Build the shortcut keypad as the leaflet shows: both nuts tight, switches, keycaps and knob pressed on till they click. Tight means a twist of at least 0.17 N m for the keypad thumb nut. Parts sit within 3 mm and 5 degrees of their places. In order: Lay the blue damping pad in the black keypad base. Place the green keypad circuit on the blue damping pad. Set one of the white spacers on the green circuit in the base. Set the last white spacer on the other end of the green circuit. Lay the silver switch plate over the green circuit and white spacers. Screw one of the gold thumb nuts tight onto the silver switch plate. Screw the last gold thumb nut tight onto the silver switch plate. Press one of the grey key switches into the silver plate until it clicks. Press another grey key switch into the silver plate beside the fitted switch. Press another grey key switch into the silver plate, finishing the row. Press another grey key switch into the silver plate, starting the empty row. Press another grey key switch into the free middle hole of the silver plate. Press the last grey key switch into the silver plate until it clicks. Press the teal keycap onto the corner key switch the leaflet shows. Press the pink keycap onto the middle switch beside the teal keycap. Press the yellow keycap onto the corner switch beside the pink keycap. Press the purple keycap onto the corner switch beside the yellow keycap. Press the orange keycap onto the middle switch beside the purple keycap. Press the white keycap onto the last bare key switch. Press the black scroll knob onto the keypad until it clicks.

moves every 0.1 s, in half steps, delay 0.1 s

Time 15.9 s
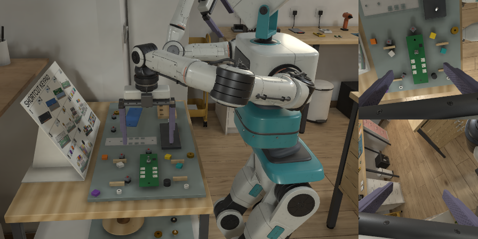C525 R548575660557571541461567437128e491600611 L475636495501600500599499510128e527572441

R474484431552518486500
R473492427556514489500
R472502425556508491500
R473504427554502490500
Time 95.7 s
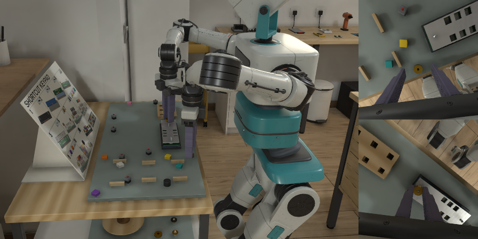C525 R487654576501600498554498416022e500584649 L508658521501600501516499599066e520568450

R498500501500618500500
R500500500500618500500
R500500500500616500504e501486497
R500500500500616500500
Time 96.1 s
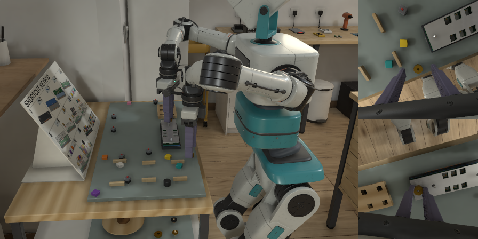C525 R488654576498600498457498410022e500582649 L508658521501600501516499599066e520568450

R500500500500618500500
R500500500500618500500
R500500500500618500500
R500502500500618500500e501488497
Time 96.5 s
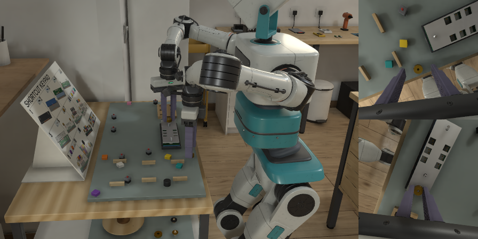C525 R488654575498600500403498478022e501580648 L508658521501600501516499599066e520568450

R500502500500616500500
R500502500500616500500
R500500500500618500500e502484495
R500500500500618500500
